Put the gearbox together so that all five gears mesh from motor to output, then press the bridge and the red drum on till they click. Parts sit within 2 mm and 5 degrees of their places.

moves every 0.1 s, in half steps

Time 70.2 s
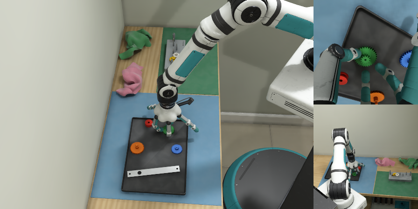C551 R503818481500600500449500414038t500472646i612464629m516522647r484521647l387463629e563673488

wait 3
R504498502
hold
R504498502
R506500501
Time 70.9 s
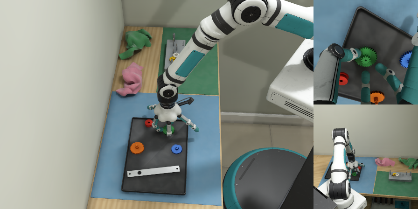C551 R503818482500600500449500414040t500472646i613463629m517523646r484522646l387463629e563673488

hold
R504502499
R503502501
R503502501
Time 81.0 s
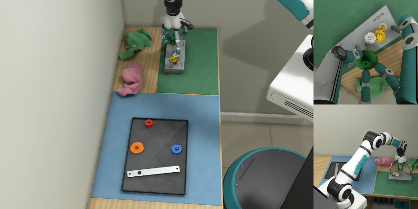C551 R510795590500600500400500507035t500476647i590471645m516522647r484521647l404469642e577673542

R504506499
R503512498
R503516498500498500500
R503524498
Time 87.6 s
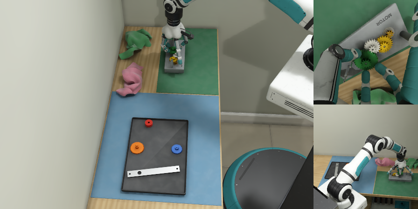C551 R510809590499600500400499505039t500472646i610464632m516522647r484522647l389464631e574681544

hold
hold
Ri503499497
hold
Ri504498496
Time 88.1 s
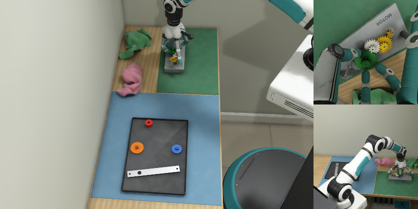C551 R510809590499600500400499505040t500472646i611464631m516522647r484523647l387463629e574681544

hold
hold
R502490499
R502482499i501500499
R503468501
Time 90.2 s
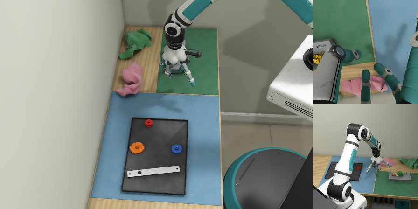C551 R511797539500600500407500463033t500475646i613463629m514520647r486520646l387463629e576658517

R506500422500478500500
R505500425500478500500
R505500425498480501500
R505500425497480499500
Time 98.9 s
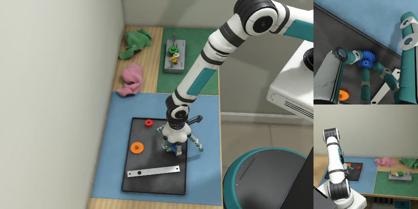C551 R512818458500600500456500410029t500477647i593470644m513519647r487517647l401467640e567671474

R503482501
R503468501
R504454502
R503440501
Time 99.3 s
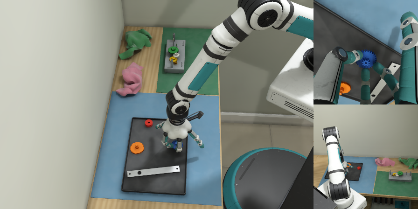C551 R512811458500600500456500410029t500477647i593470644m513519647r487517647l401467640e569666475

R499428503
R500426512
R502428525500502500500
R501442542500504500500
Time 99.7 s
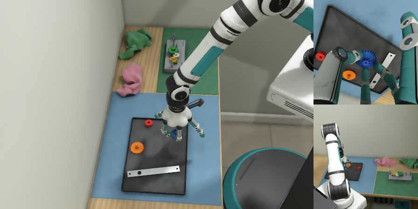C551 R512796462499600500455499411029t500477647i593470644m513519647r487517647l401467640e576656478

R502458558500504500500
R505476569500504500500
R504486574
R503494577502504499500
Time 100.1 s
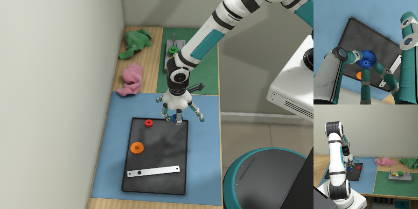C551 R512791477499600499453499412029t500477647i593470644m513519647r487517647l401467640e579651486

R501496578
R501496578500504500500
R503496577500504500500
R505496576501504502500
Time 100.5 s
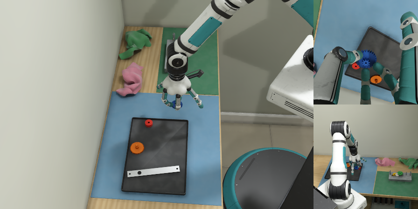C551 R512791491500600499451499413029t500477647i593470644m513519647r487517647l401467640e579651494

R505498576
R505498576500504500500
R506498578
R506498578502504499500
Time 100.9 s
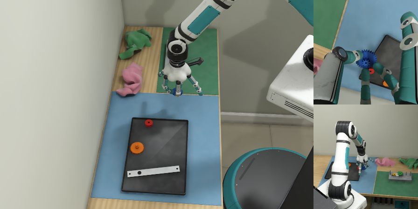C551 R513791510500600499448499414029t500477647i593470644m513519647r487517647l401467640e579651502

R505498576
R503498577501504502500
R503498577501504502500
R503496577500504500500
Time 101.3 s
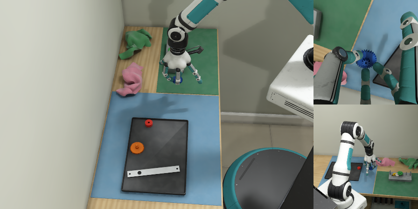C551 R513791525499600499446499416029t500477647i593470644m513519647r487517647l401467640e579652510

R503494577502504499500
R503494577
R504498574500504500500
R505498576
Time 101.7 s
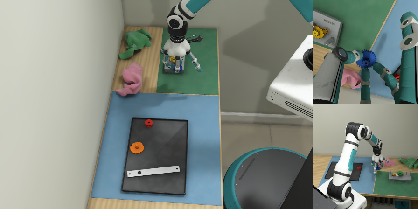C551 R513790543500600499443499418029t500477647i593470644m513519647r487517647l401467640e580654518

R506498578501504502500
R505498576503504501500
R504498574502504499500
R502498575500504500500
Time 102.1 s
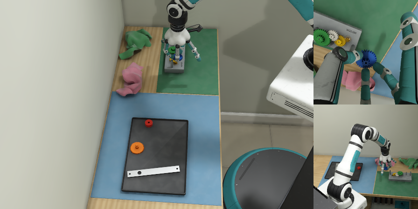C551 R514790560500600500441500419029t500477647i593470644m513519647r487517647l401467640e580657526

R502498575
R503498577501504502500
R504498579
R504498579500504500500
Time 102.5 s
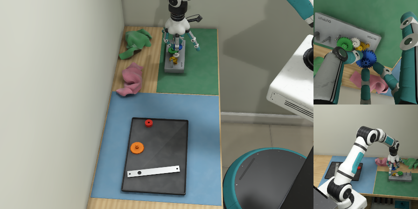C551 R514790577499600500439499420029t500477647i593470644m513519647r487517647l401467640e580662534

R501498578
R502502575
R504506572
R503514555
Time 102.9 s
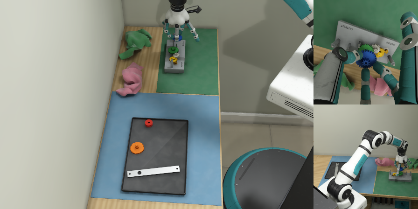C551 R514792593500600499439499421029t500477647i593470644m513519647r487517647l401467640e580669542

R503520537
R501520516
R501514504
R502506499
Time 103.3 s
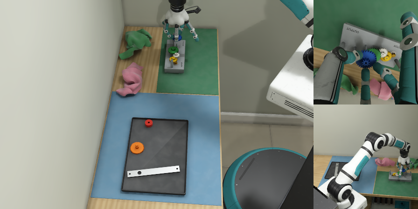C551 R514796596500600499439499421029t500477647i593470644m513519647r487517647l401467640e579673545

hold
hold
R503500501
R503504501
R503508501
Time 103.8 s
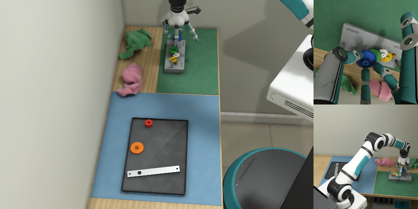C551 R514796596500600500439499421029t500477647i593470644m513519647r487517647l401467640e579674545

R502510499
R502516499
R502520499503502501500
R503518501
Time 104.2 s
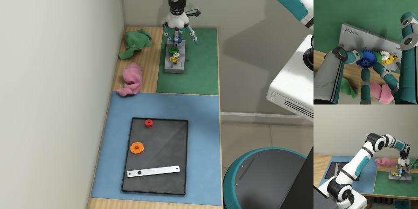C551 R514799596500600500438500421029t500477647i593470644m513519647r487517647l401467640e578676545

R503512501500500500500
R504506499
R503502501
R503500501
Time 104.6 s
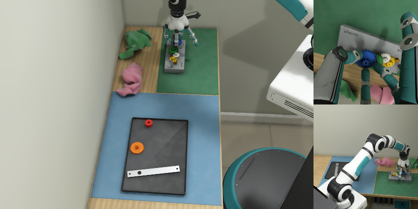C551 R514802596500600500438500421029t500477647i593470644m513519647r487517647l401467640e578677546

hold
hold
R502498499
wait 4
R502500499
hold
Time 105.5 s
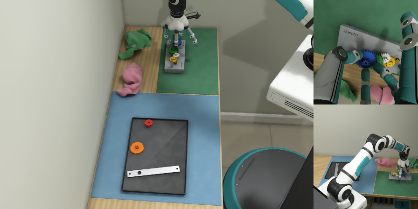C551 R514803596500600500438500421029t500477647i593470644m513519647r487517647l401467640e578678546

R502500499
R503500501
hold
R503500501
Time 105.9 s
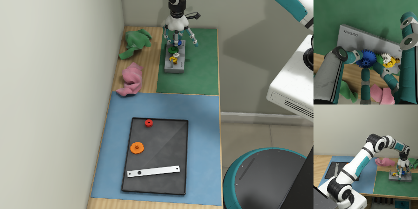C551 R514803596500600500438500421029t500477647i593470644m513519647r487517647l401467640e578678546

R503500501
R503500501
R502500499
R502500499
R502500499
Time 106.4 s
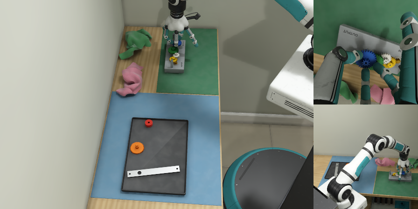C551 R514804596500600500438500421029t500477647i593470644m513519647r487517647l401467640e577678546

R503502501
hold
R503502501
R504502499
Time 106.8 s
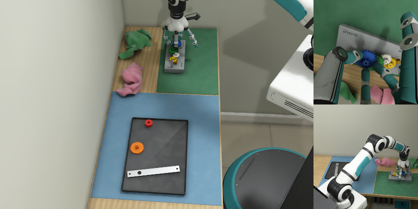C551 R514804596500600500438500421029t500478647i593470644m513519647r487517647l401467640e577679546

hold
R503500501
R503500501
R503500501
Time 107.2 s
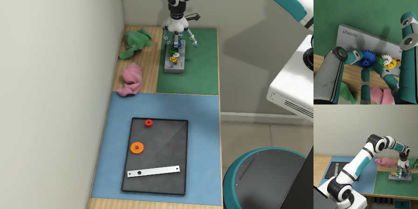C551 R514805596500600500438500421029t500478647i593470644m513519647r487517647l401467640e577679546

R503500501
R503502501
hold
R503500501
hold
R503500501
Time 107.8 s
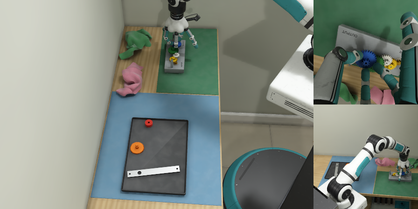C551 R514806596500600500438500421029t500478647i593470644m513519648r487517647l401467640e577679546

hold
R503500501
hold
R504500499
R504502499
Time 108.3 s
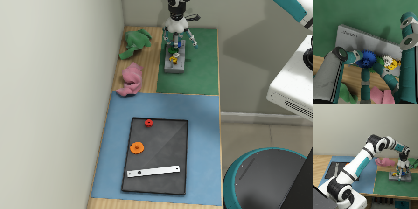C551 R514806596500600500438500421029t500478647i593470644m513519648r487517647l401467640e577680546

hold
R502502499
hold
R503500501
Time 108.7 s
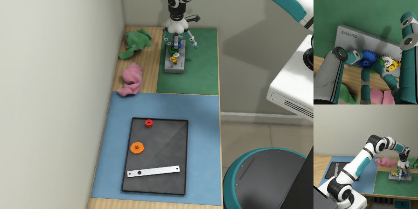C551 R514807596500600500438500421029t500478647i593470644m513519648r487517647l401467640e577680546

R503500501
hold
R503500501
R503502501
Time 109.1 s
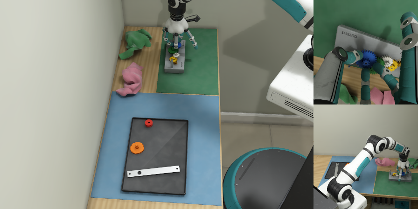C551 R514807596500600500438500421029t500478647i593470644m513519648r487517647l401467640e577680547

hold
hold
R503502501
hold
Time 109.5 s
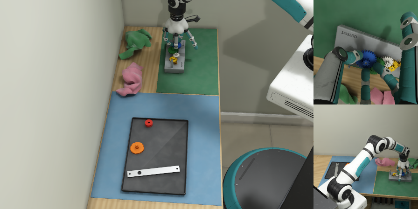C551 R514807596500600500438500421029t500478647i593470644m513519648r487517647l401467640e577681547

R503498501
hold
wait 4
Ri501500499l499501500
Rt500508496i505498496m496493496r504495497l496500497
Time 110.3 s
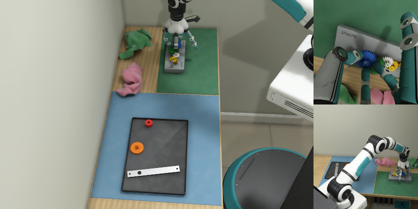C551 R514807596500600500438500421029t500478647i593470644m513519648r487517647l401467640e577681547

Rt500502499i514495490m499498498r501500499l492498494
Rt500498500i516495489m501501499r498503500
Rt500497500i514495489m502501499r498503500l487495489
Rt500496500i509497493r498503500l491497492
